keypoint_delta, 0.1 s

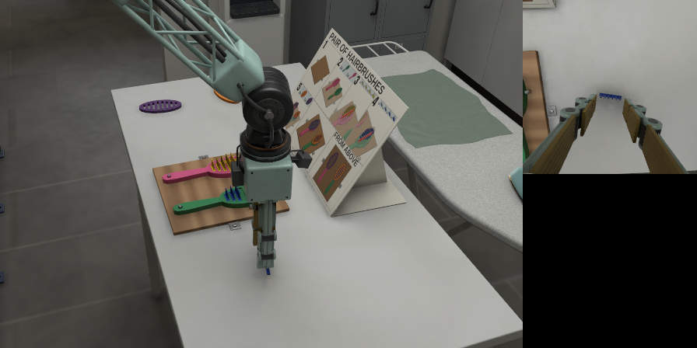R 14 841 877, 0 100 0, 13 0 -99, 54. Base. Camera 1779, 1 60 80, 100 -1 0

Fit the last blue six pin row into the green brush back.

R500508500501501501500501501 B500500500
